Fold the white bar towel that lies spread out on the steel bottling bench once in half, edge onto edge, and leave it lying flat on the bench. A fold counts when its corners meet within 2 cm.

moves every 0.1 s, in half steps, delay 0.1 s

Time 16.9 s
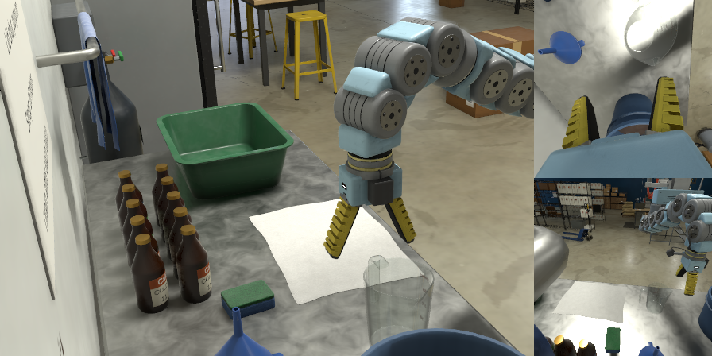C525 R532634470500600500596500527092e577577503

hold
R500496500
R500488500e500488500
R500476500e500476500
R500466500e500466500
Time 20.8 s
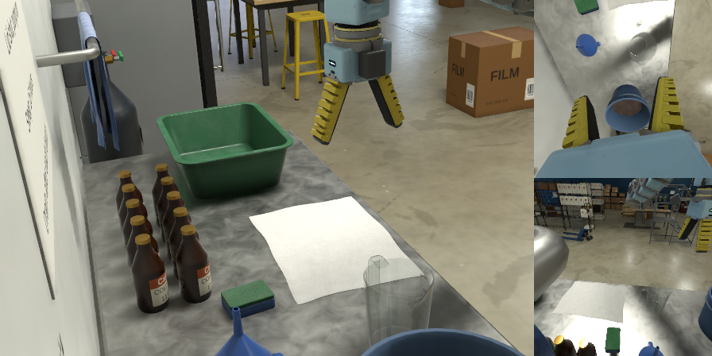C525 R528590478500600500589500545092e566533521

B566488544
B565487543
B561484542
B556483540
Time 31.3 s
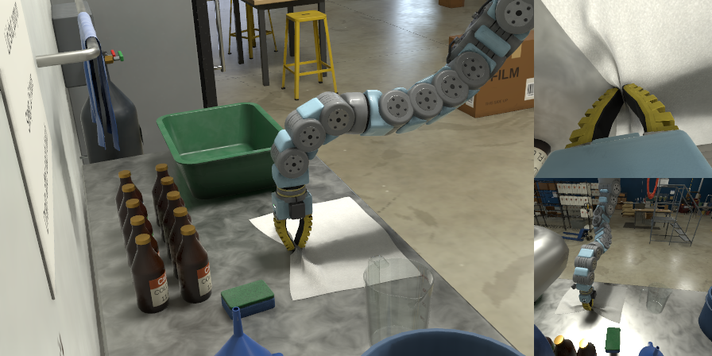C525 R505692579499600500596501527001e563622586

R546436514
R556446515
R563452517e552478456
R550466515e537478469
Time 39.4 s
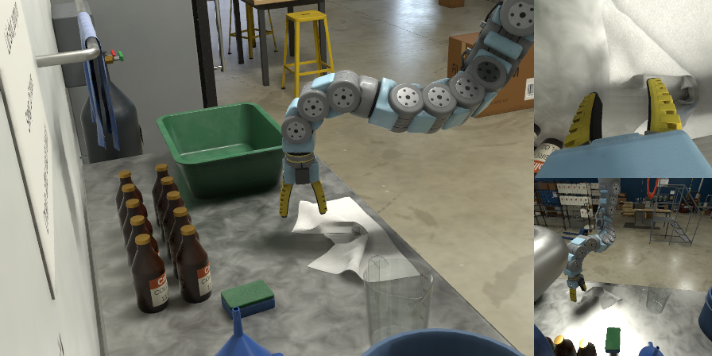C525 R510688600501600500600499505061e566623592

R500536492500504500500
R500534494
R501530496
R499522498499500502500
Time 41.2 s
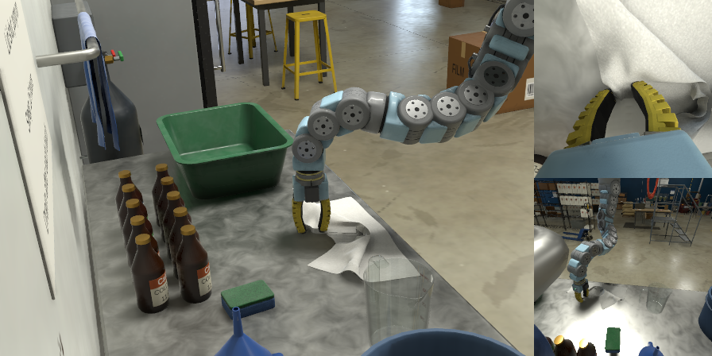C525 R515697599500600500600500503027e571628591

R502504499500500500490
R501504498500500500490
R499504498500500500490
R502504499500500500494
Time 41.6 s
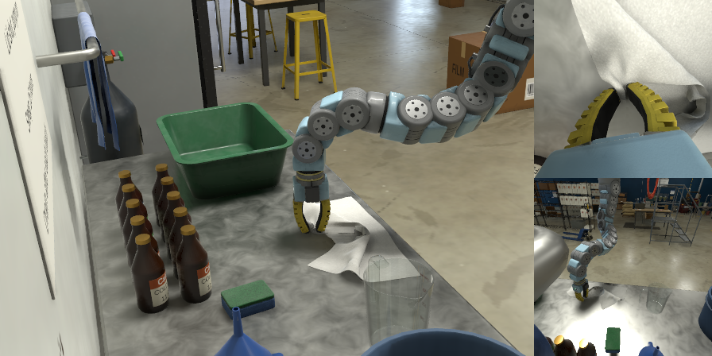C525 R515697599500600500600500503011e571629591

R502502499500500500494
hold
hold
hold
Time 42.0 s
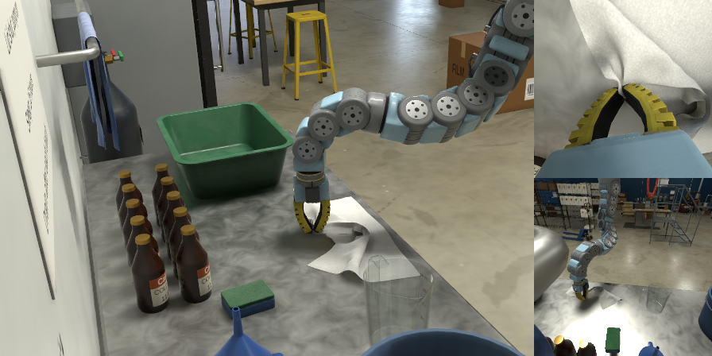C525 R516697599500600500600500503003e572629591

hold
R502484501500486500500
R505466505500474500500
R509460510500470500500e506476486
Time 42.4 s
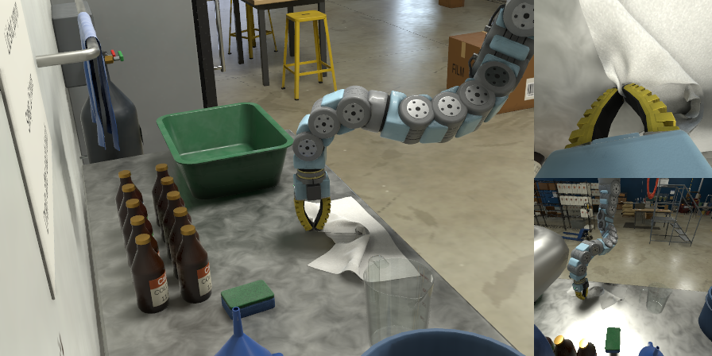C525 R516694600500600500599500513003e572627589

R515460517500468500500e510470485
R521462523501470498500e507476490
R526466524501470498500e510484491
R527470530502470499500
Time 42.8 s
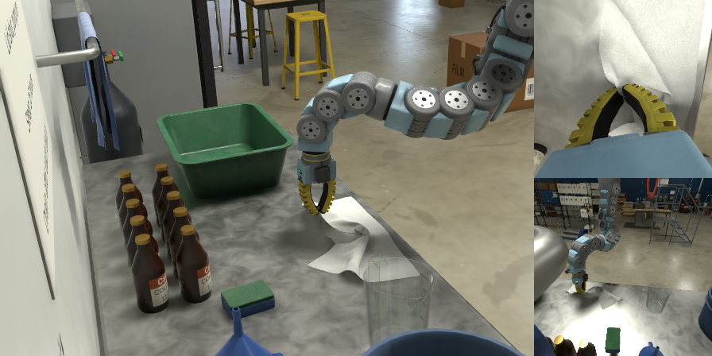C525 R521685604499600499593501536003e575622586

R530476533501468498500
R531480537501470498500e510492499
R531486535501472498500e513482494
R521492521501482498500
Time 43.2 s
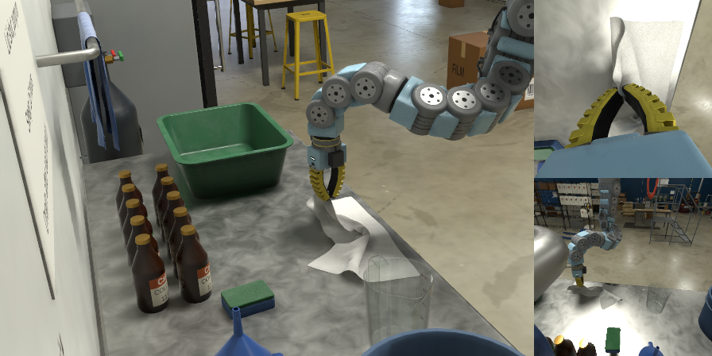C525 R528681611499600499583501556003e578620585

hold
hold
hold
hold
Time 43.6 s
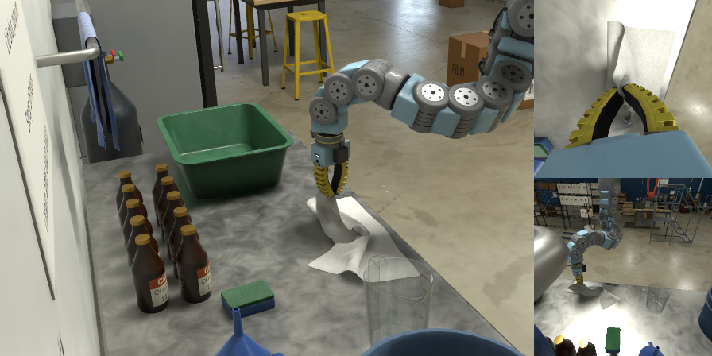C525 R529680612500600500581500558003e578620585

R524500520500486500500
R549502540500474500500
R553508541502470499500
R540512537502470499500e520508505
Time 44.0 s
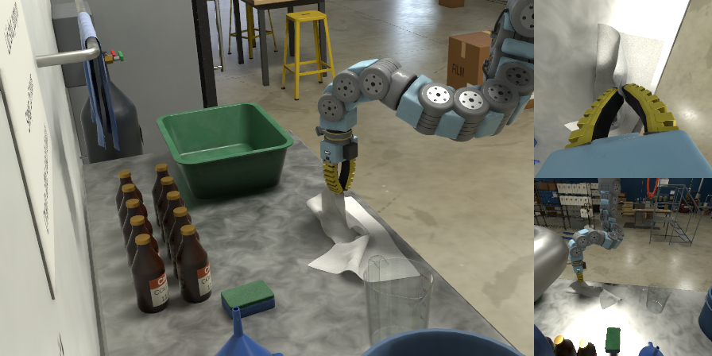C525 R538681619500600500569500573003e583622586

R534518532501470498500e513496502
R530522531502470499500
R526528524500470500500
R522534519499470498500
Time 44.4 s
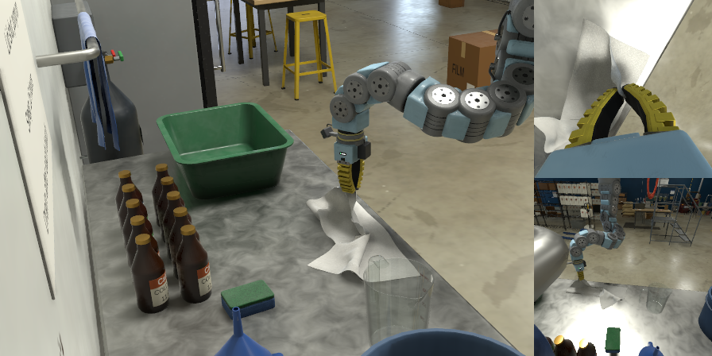C525 R543686625500600500553500585003e586624588

R513536511500470500500
R508536506500472500529
R503530503502482499500
R500520506
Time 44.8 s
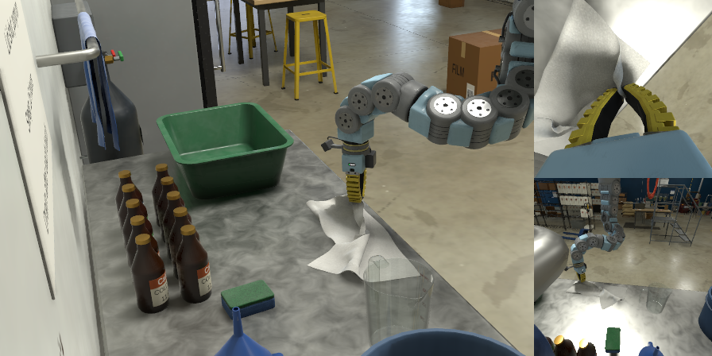C525 R545694627501600500535500594018e588630590

R503510526
R504502551
R503498563e479492535
R504500565e477488536
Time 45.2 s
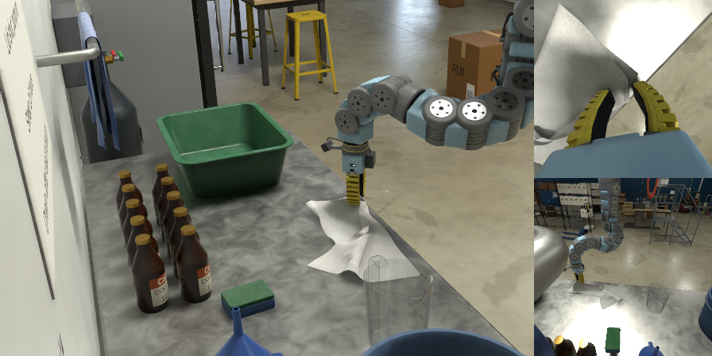C525 R546695636501600501535499594033e586630596

R502500560e482498538
R504502551
R502508529
R500514508
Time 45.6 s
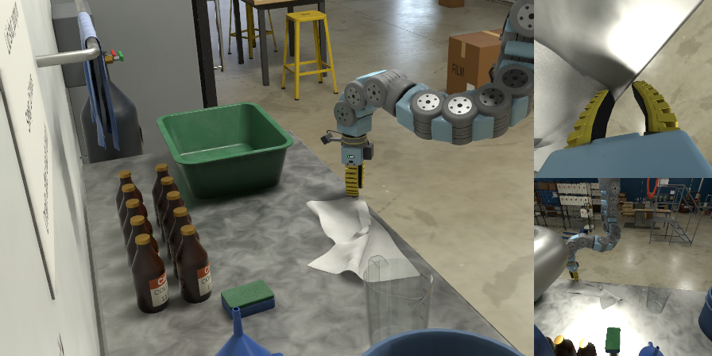C525 R547696647500600500535500594033e583631603

R500510500
R499496498500502500503
R498462494500508500500
R494428485500514500504
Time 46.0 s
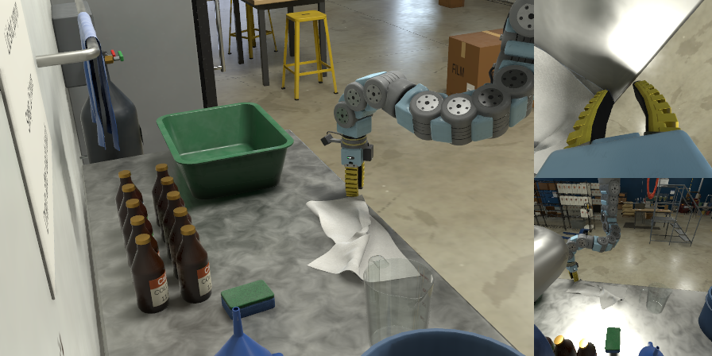C525 R547693647500600500537500593037e583630603

R481432462500518500500
R471452435500518500503
R466476418500518500500
R465492412499518498504
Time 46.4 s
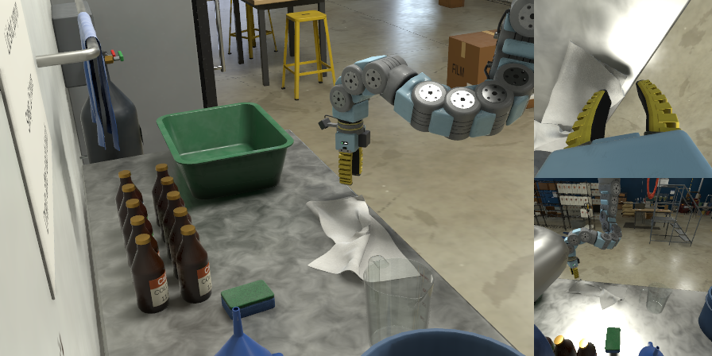C525 R541682634500600501550500587046e581622593

R464502410499518498500
R465504412499518502503e507506465
R467508412499518502500e505508467
R465510412498518501504e501498468
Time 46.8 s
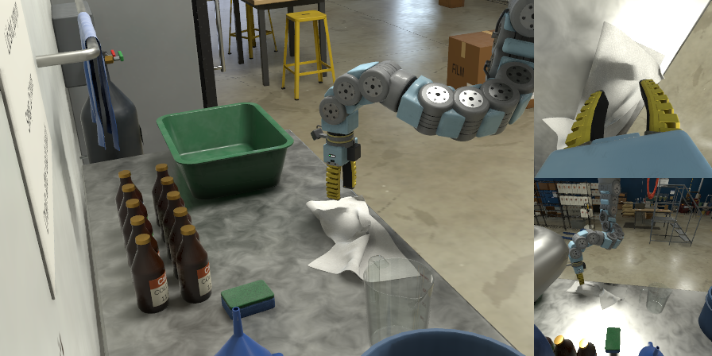C525 R534684615500600501561499579055e582622585

R462508411499518502500e495504474
R465506412499518502503e493504477
R465506412499518502500
R464504410499518502504
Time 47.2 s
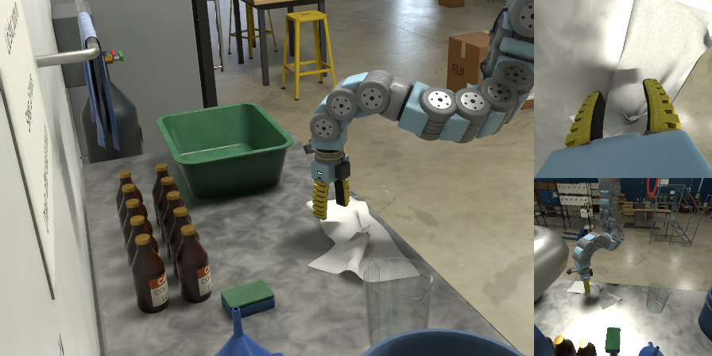C525 R525686595501600501572499570063e580622579

R462500411497518503500e483498484
R460496411497518503504
R462496411499518502500
R466494416497516503500
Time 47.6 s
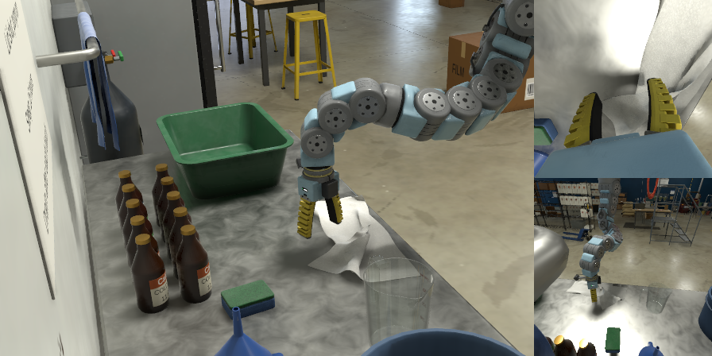C525 R517686575501600502581498559073e574620576

R479494450496510501500
R494498485496504501500
hold
hold
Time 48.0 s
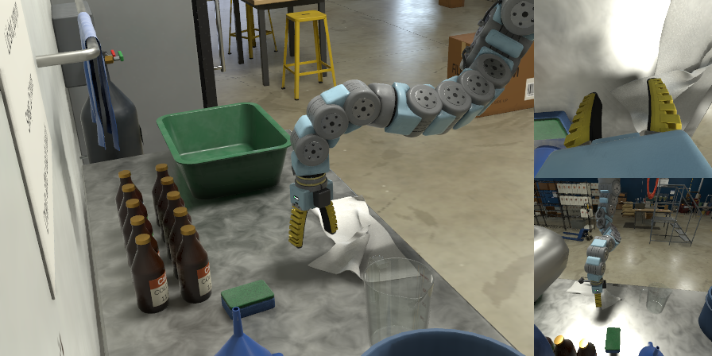C525 R515685569500600500583500555073e571619576

hold
hold
R502516491500504500485
R505532482500508500471
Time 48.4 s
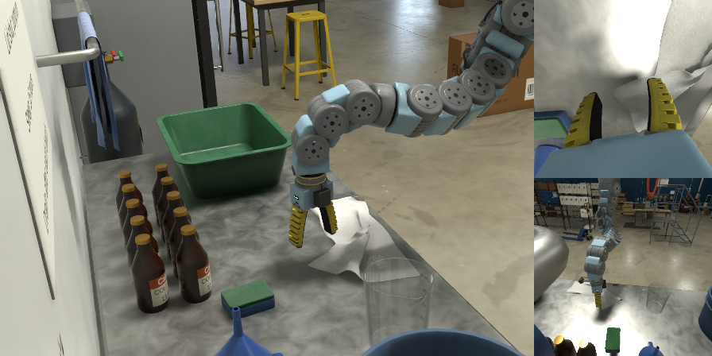C525 R515687568500600500584500554072e571619576

R509536481500508500500
R508536483501508502500
R503532489
R501526496498502501500
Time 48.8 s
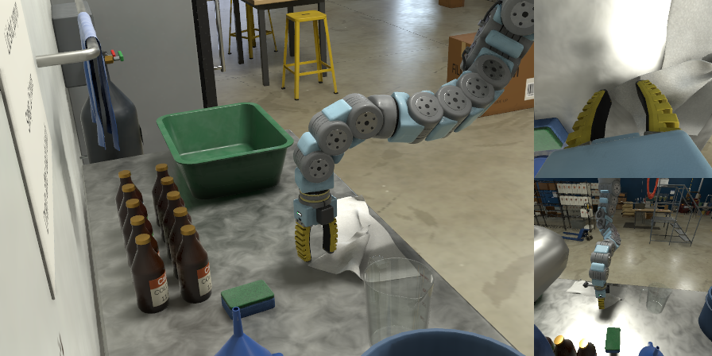C525 R516695564500600501587500550045e571623577

R500516500
R500510500
hold
hold
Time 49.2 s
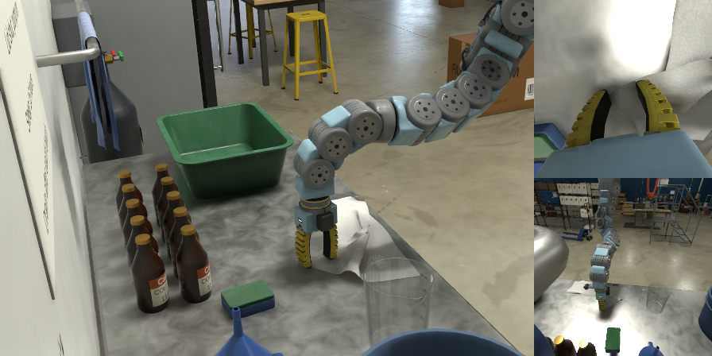C525 R516697564500600500587500549045e571624578

hold
R507506502
R515506508
R522506510500500500490
R524506512500500500490
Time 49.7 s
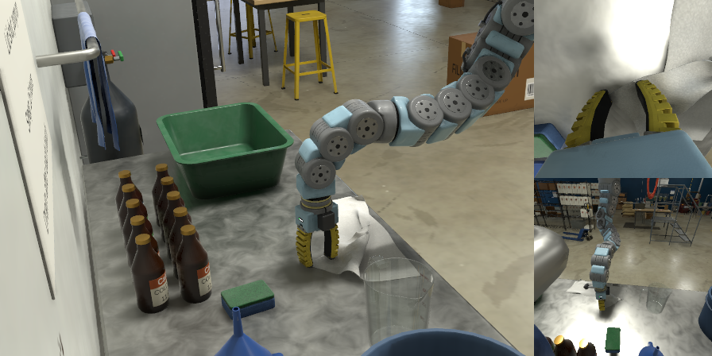C525 R518697566500600500587500549041e574625576

R520506511500500500490
R512506505500500500490
R507506502500500500490
R502506501500500500490
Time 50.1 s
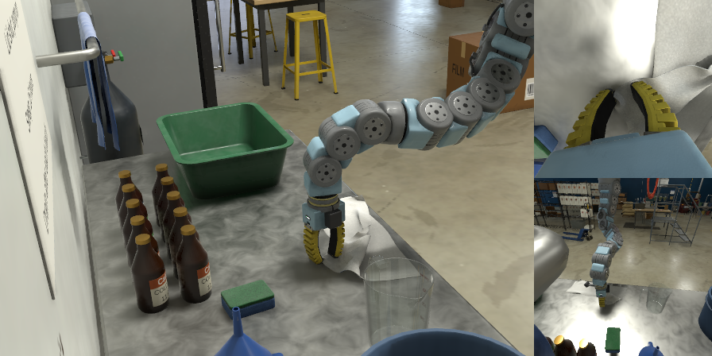C525 R521697567500600500587500549025e577626575

R502506499500500500490
R500504500501500502490
R502502499501500502491
R502502499500500500494
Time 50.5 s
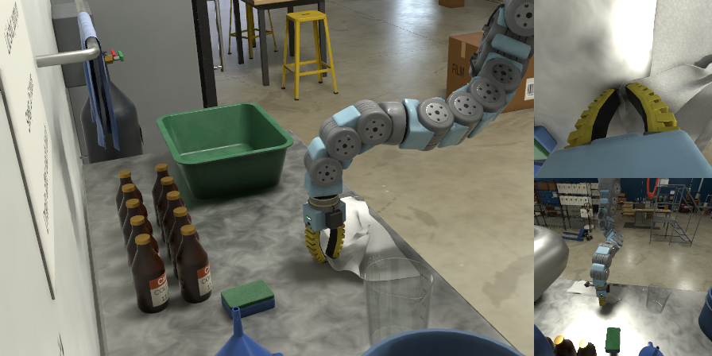C525 R521697567500600500587500549009e578626575

hold
hold
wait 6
R500504500
hold
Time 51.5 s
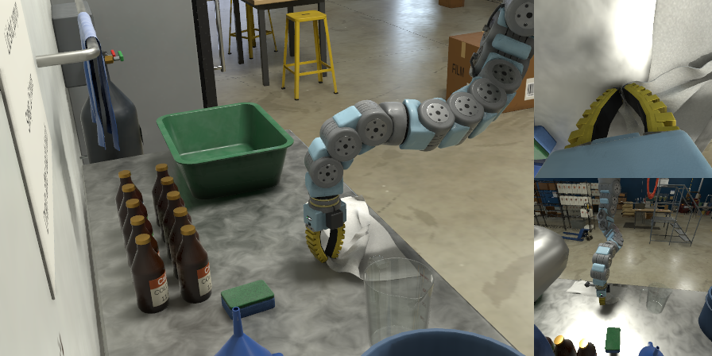C525 R521698567500600500587500549005e577626575

R501502502500500500490
hold
hold
hold
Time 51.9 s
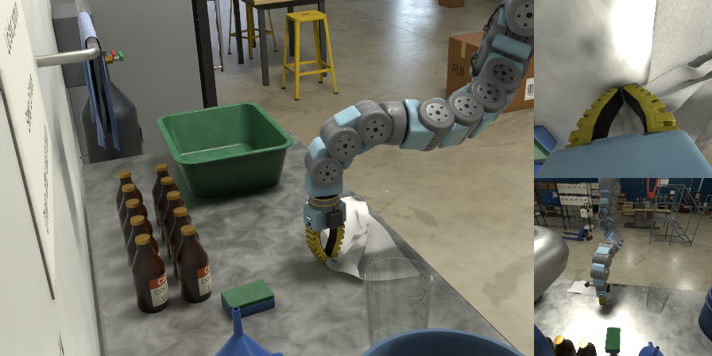C525 R521697567500600500587500549001e577626575

hold
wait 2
R510480491500516500500
R517452479500532500500
R525438470500538500500
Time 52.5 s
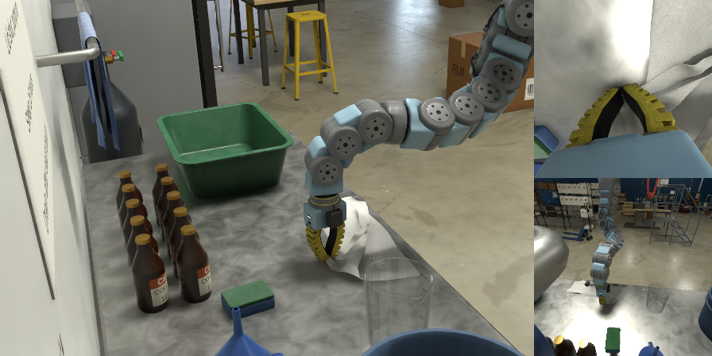C525 R522694566499600500591501541000e580623572

R533438470502538499500
R543444467501538498500
R548456470501538498500
R553472475501540498500
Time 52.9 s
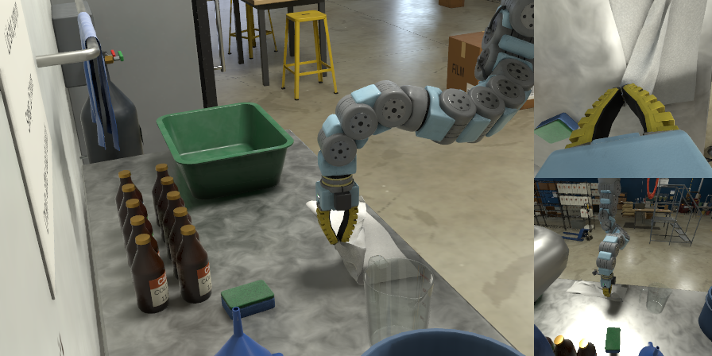C525 R530680559499600499599501514000e588616562

R554486476501536498500
R534496488503522497500e528512482
Re507516494
R500500500502502499500
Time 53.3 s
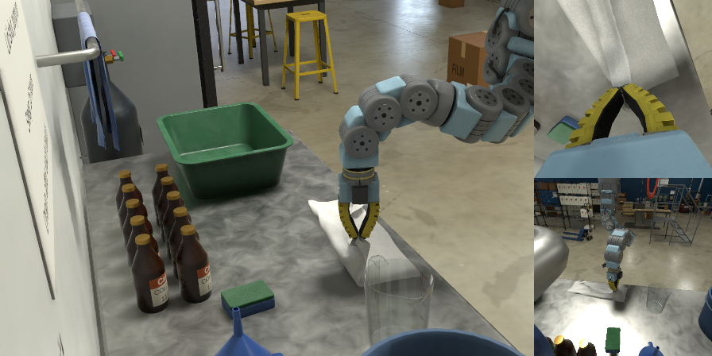C525 R538677555499600500600501493000e595617558

hold
hold
hold
hold
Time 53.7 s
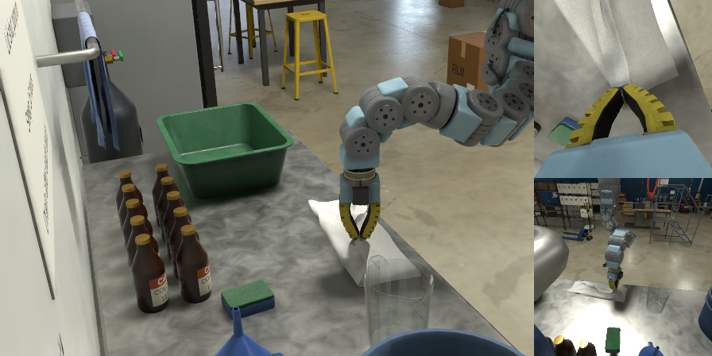C525 R538678555500600500600500492000e595617558

hold
hold
hold
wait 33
R527508494500516500500
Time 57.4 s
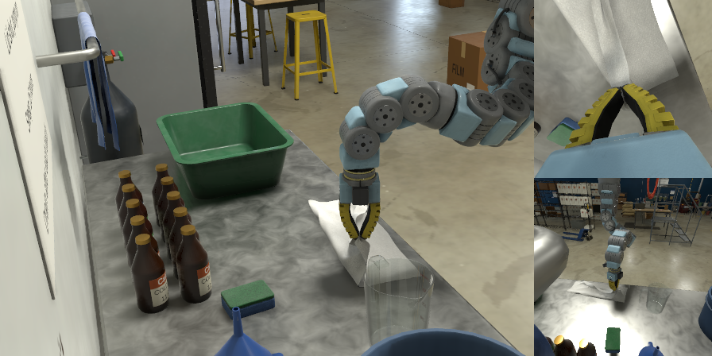C525 R538678555500600500600500492000e595617558

R556518492500532500500
R567532493500538500500e564528492
R558540498500538500500e560534500
R551548504502538499500
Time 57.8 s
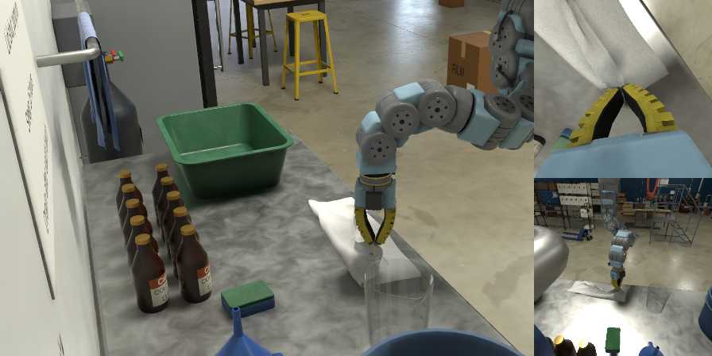C525 R549683554499600500595501469000e608622556

R547552503502538499500e545530506
R530546504500538500500e530534512
R522540504500534500532
R509522504500520500500
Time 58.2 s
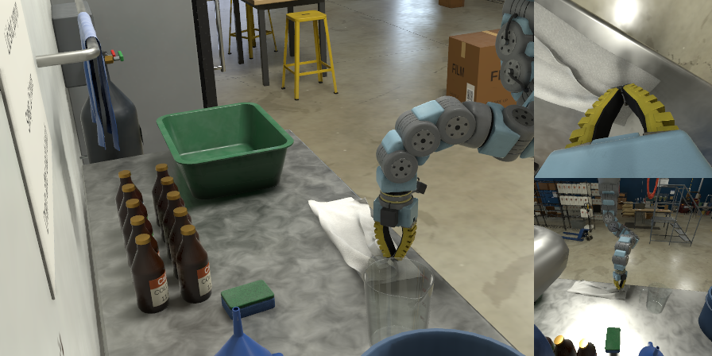C525 R558694555500600500582500443000e615628558

hold
hold
hold
hold
